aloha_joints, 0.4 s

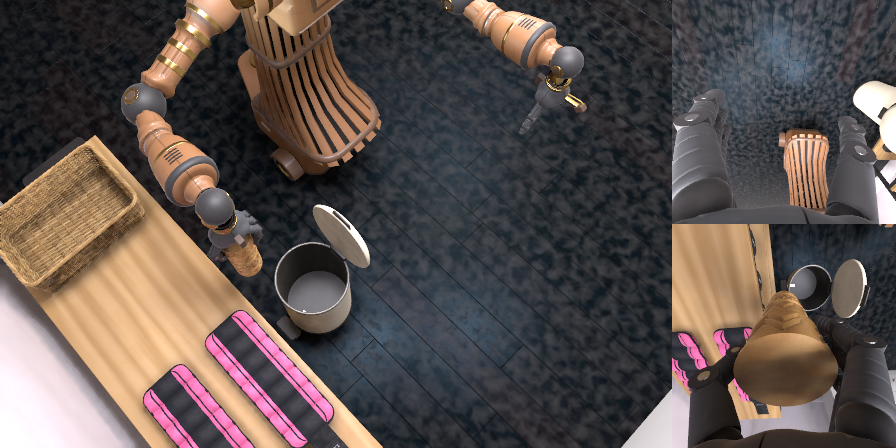R joints 12 74 87 74 -101 -93, 456 -631 932, 0 0 -100, 0 100 0, 71, tips 0 -43 145, 23 40 147, 0 45 147, -23 37 147. L joints 48 0 54 0 -102 90, 699 236 789, 0 0 -100, 0 -100 0, 126, tips 0 76 145, 23 -74 147, 0 -74 147, -23 -74 147. Torso joints 686. Camera 1010 -748 2325, -29 21 -93, 69 73 -4
[0.842, 0.000, 0.938, -0.001, -1.781, 1.571, 1.00, 0.000, 0.076, 0.145, 0.023, -0.074, 0.147, 0.000, -0.074, 0.147, -0.023, -0.074, 0.147, 0.211, 1.295, 1.511, 1.287, -1.766, -1.629, 0.56, 0.000, -0.043, 0.145, 0.023, 0.040, 0.147, 0.000, 0.045, 0.147, -0.023, 0.037, 0.147, 0.686]

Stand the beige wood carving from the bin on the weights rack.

[0.841, 0.000, 0.940, 0.000, -1.781, 1.570, 1.00, 0.000, 0.076, 0.145, 0.023, -0.074, 0.147, 0.000, -0.074, 0.147, -0.023, -0.074, 0.147, 0.213, 1.362, 1.295, 1.312, -1.720, -1.844, 0.44, 0.000, -0.012, 0.138, 0.023, 0.021, 0.144, 0.000, 0.027, 0.145, -0.023, 0.018, 0.143, 0.686]
